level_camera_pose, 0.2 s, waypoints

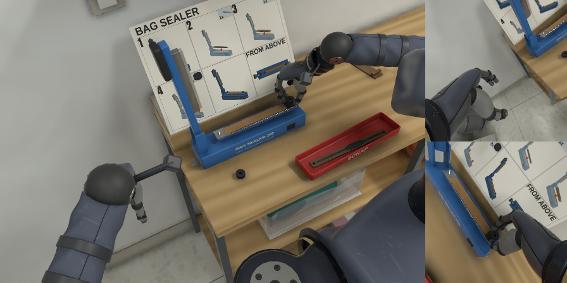R 130 720 777, 0 100 0, -78 0 63, 19, tips 15 31 124, 24 64 125, 7 64 125, -10 43 56, -22 42 51. L -236 627 412, 0 100 0, 41 0 -91, 70, tips 15 -5 124, 24 -89 125, 7 -89 125, -10 -40 66, -21 -39 60. Base. Camera 810, -9 74 66, 99 12 0
R533680444500600500422500563019t500500500i500500500m500500500r500500500l500500500 L441657353500600500541500409070t500500500i500500500m500500500r500500500l500500500 B500500500

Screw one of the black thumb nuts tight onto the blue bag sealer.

R533680444500600500457500590004t502508498i499495499m500496499 Li500501500m500501500l500500499
